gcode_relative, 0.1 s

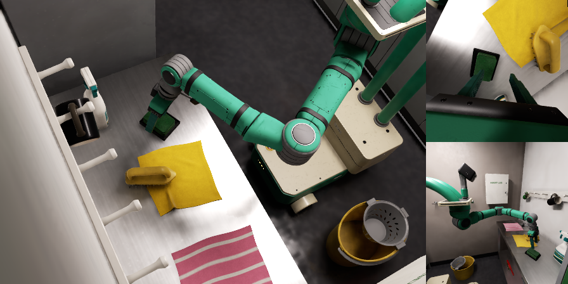R 693 -115 991, 22 -4 -97, 82 55 16, 75. Camera 985 541 2337, -28 -34 -90, -88 46 10

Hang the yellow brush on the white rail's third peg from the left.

G91 G1 X6.8 Y6.7 Z2.6 A2.7 B-1.6 C2.6 S74.6
